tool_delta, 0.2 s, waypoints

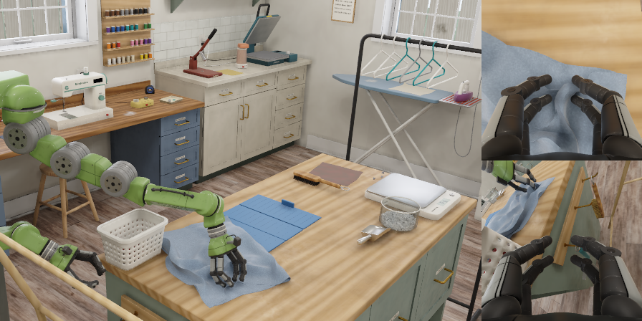R -403 988 1491, 85 53 -1, -31 48 -82, 28, tips 19 -22 146, 18 22 147, -18 22 147, -18 -22 147. L 20 997 1517, 33 88 -33, -70 0 -71, 30, tips 18 22 147, 18 -23 146, -18 -24 146, -18 24 146. Camera 1924, 2 36 93, 100 -5 0

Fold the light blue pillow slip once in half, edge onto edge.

R501500500500501499501t500500500i500500500m500500500r500500500 L500500500500500500485t500492500i500508500m500506500r500494500
